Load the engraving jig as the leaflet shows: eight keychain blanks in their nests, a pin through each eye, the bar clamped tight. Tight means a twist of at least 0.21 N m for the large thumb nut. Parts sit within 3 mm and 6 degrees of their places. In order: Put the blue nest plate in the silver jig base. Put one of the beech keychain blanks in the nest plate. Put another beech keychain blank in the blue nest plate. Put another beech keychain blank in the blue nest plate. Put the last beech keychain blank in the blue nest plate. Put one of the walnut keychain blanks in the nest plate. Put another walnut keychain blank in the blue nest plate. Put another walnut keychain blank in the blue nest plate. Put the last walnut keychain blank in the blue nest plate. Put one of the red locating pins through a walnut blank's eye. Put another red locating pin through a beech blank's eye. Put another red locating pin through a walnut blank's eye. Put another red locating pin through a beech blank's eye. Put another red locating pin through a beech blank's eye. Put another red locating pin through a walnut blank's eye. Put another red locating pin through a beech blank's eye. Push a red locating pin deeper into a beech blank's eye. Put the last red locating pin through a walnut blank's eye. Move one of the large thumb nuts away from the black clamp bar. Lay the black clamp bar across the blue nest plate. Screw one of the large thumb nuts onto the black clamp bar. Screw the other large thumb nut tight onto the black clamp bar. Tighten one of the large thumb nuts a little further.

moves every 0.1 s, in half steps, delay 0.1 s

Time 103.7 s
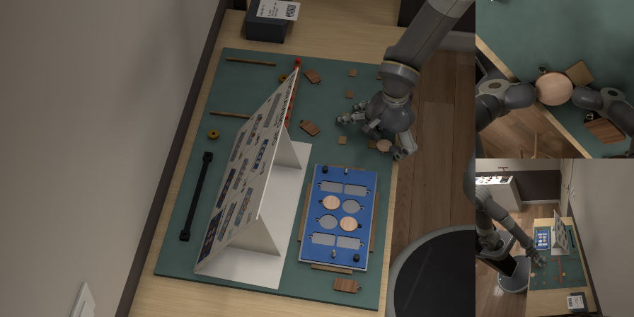C552 R573867546492600505431491572032t500470657i530625657m500526659r470625657e611710531

Rt500503498i500498502m500492497r500497503
Rt500502499i500495504m500493498r500493506
Rm500495499
Ri500497503m500494499r500497503
Rt500504499i500495504m500493498r500496503
Ri500494504
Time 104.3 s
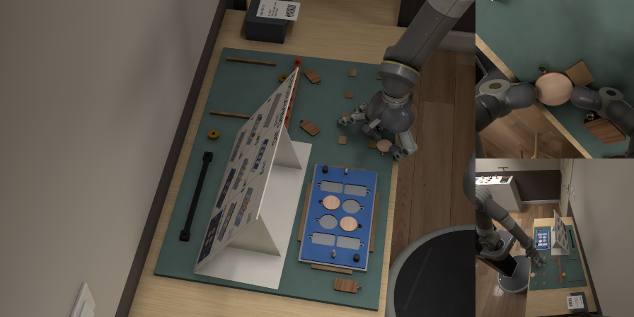C552 R573867546492600505431491572032t500470658i530620661m500525659r470619662e611710531

Ri500507494m500492498r500508493
hold
hold
hold
hold
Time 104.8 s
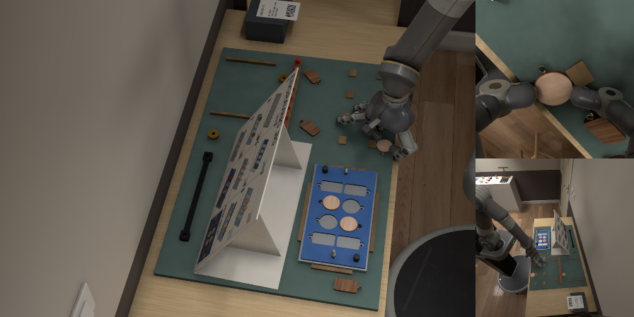C552 R573867546492600505431491572032t500470658i530626656m500525660r470626656e611710531

Ri500501499
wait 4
R502500499
R501496497
R499486494500496500500
R494472487500486500500
R480458463500460500500
R465452439502434499500
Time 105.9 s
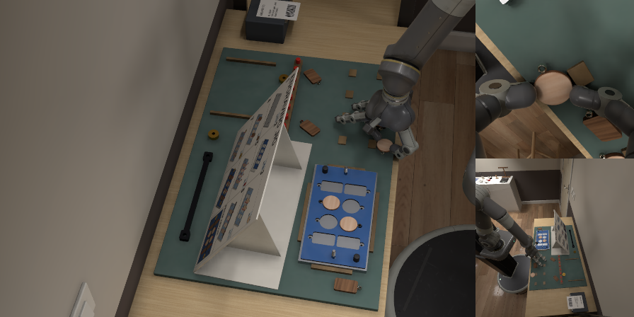C552 R572864545492600505428491569031t500470658i530626656m500525660r470626656e614708529

R458470425502420499500
R457492419500412500500
R453506421499410498500
R452510419499410498500
R456508417498412501500
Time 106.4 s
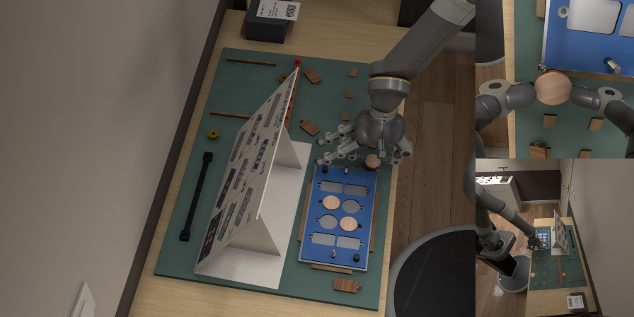C552 R561858526491600499400491499031t500470658i530626656m500525660r470626656e615707524

R458506418498412501500
R459508422498416501500
R460512431498426501500
R473514453500450500500
R489512479500478500500
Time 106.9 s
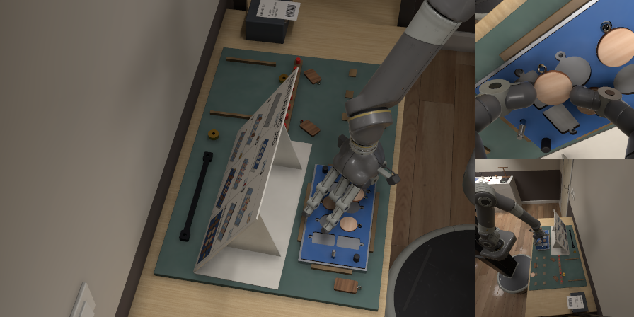C552 R549860505495600493433491426031t500470658i530626656m500525660r470626656e603712524

R496508493498494501500
hold
hold
hold
R502500499
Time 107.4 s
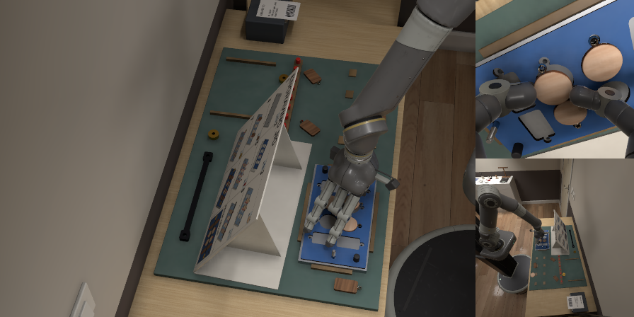C552 R547862502495600492442491419031t500470658i530626656m500525660r470626656e600714524

R503502498
R503506498
R502508499
R500506500
hold
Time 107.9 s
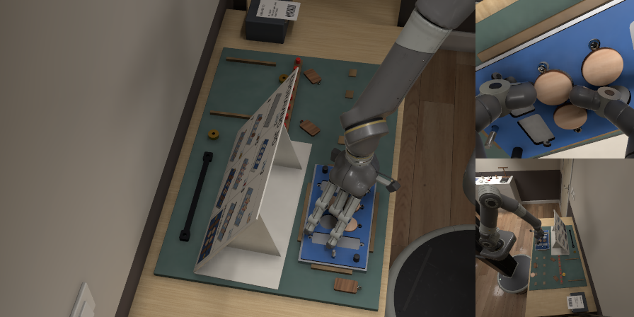C552 R547863501495600492441491419030t500470658i530626656m500524660r470626656e599714523

Ri500502498
hold
Rt500503499i500501499m500495498
Rt500501500m500498500
R500498500t500499500i500499500m500501500
R500496500t500497500m500502500
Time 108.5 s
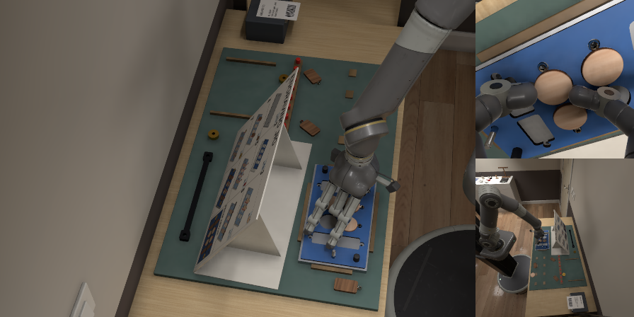C552 R547863501495600492441491419030t500471658i530626656m500524661r470626656e599714523

R500494500t500496500m500504499
R500488504t500494500i500503497m500508500
R505484516t500497500r500499501
R518480545500504500500
R530478575500508500500
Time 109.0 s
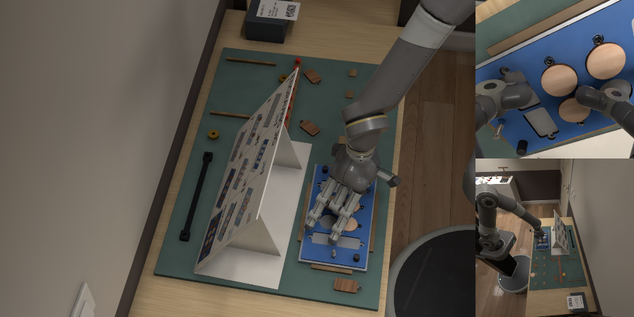C552 R548861503495600492441491419041t500466658i530621660m500531660r470626656e602713524

R538480599500510500500i500503497
R542484610500512500500
R543484612501512497500
R543486612501510497500i500503497
R541490611500510500500i500503497
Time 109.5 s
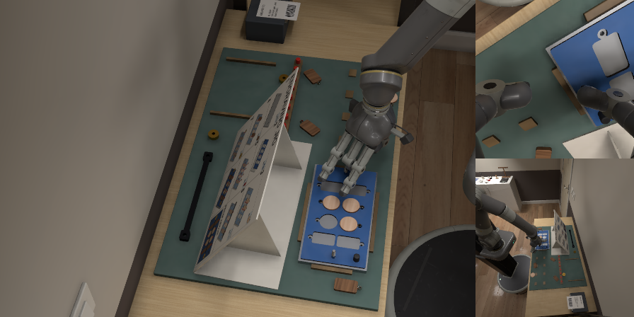C552 R559855533495600492433491426043t500466658i530620661m500532660r470625657e617708530

R542494610502512499500i500503497
R542504610502512499500i500503497
R540512610502510499500i500503497
R542512613501512497500i500503497
R543512615502512499500i500503497
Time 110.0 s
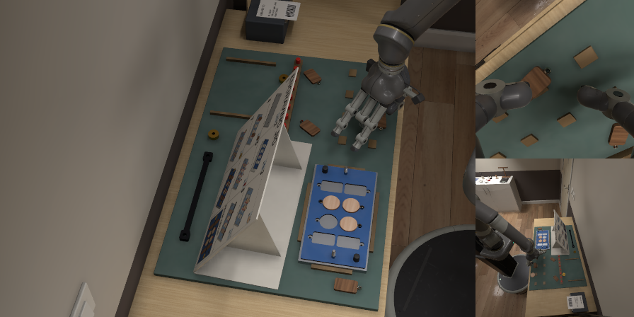C552 R571856563494600492426490434043t500466658i530618663m500532660r470625657e623707537

R541516609502510499500i500503497
R537520595502510499500
R525518567502508499500i500505496
R513512537i500506495
R504506514
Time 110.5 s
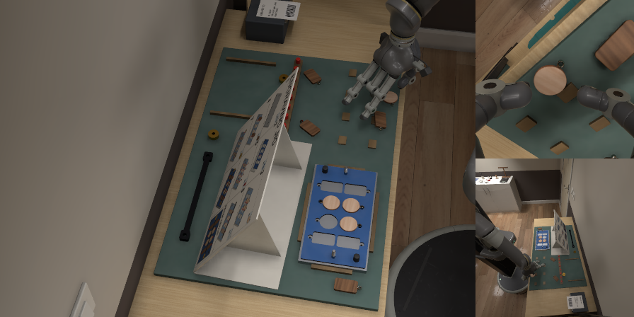C552 R581860588494599492420490440043t500466658i530617664m500532660r470625657e624711551

Ri500505496
Ri500505496
Ri500505496
R500502500i500504496
R500512500
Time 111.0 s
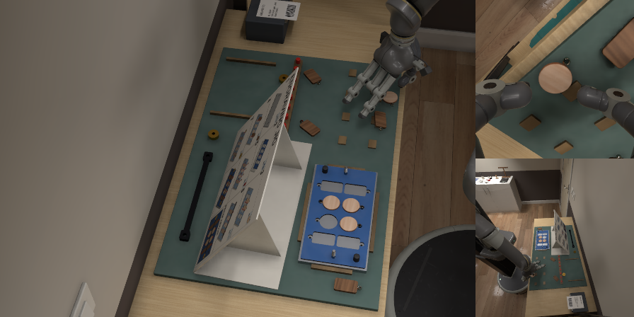C552 R581861589494600493420491440043t500466658i530623659m500532660r470625657e623712552

R498524501i500503497
R497524499i500503497
R497520499500498500500
R500516500
R500512500
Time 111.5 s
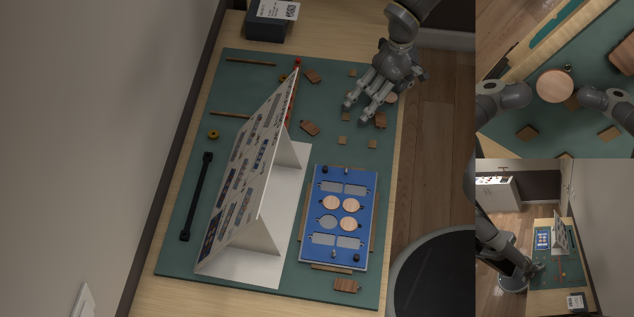C552 R581866589494600493421491440043t500466658i530621661m500532660r470625657e621714556

Ri500503497
hold
hold
Rt500506500i500505495m500492501
Rm500491501
Rm500496501
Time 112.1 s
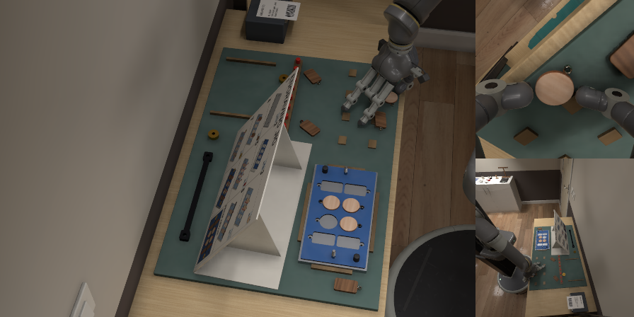C552 R581867589494600493421491440037t500468658i530619662m500529659r470625657e620715557

Rt500504500m500496501
Rt500501499i500505496m500496499r500499501
Ri500503497m500495498r500497502
Rt500502499i500502498m500494498r500496503
Rt500503499i500500499r500497503
Ri500501499r500495504
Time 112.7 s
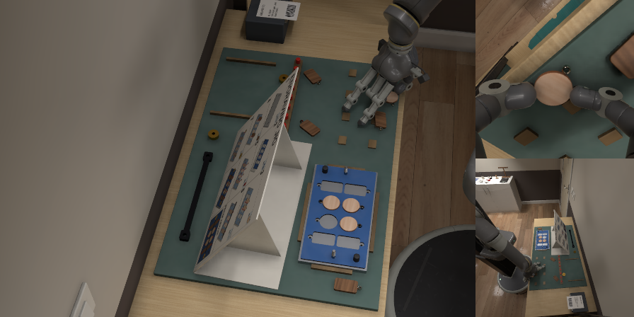C552 R581867589494600493421491440032t500470658i530619662m500525659r470622659e620715557

hold
hold
Ri500505496r500509493
hold
hold
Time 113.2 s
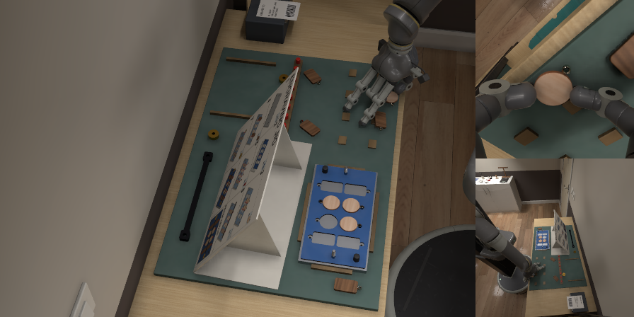C552 R581867589494600493421491440032t500470658i530618663m500525660r470621660e620715557

Ri500505496
Ri500504496
Ri500504496
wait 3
R502500499
R502494499
R499484498
R496474493500504500500
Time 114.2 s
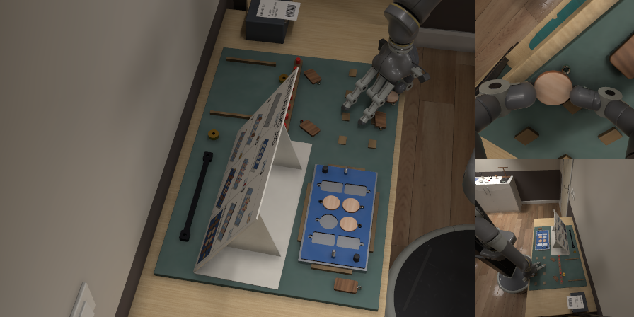C552 R581866589494600493421491440031t500470658i530621660m500525660r470626656e620715556

R485468472500524500500
R475464448500544500500
R465472428500556500500
R460484416500564500500
R461490414500566500500
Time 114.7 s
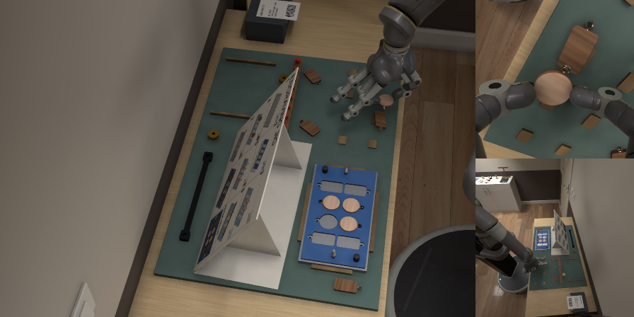C552 R575858576492600496405491472031t500470658i530621660m500525660r470626656e621710544

R463490417498564501500
R464490419498564501500
R462490420497564499500
R459490419497562499500
R458490418498562501500
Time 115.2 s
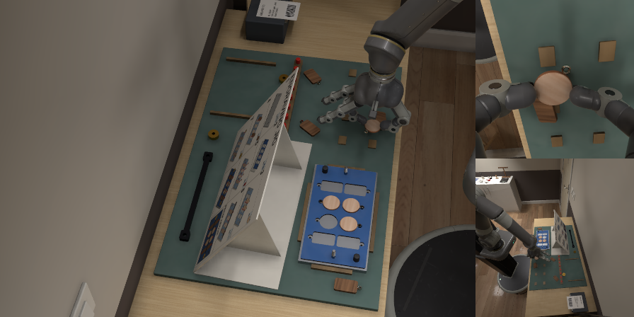C552 R564855552491600501406491534031t500470658i530621660m500525660r470626656e618708531

R458490418498564501500
R460490416498564501500
R459490415498564501500
R459488410498564501500
R458492406500558500500
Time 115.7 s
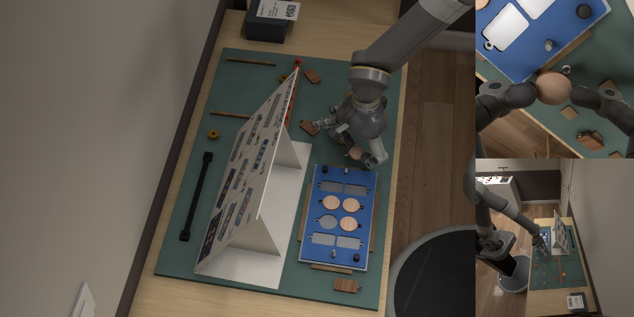C552 R552853527493600506444491582031t500470658i530621660m500525660r470626656e614708522

R457502400500540500500
R452512396498520501500
R451518394498508501500
R454520399
R462526420
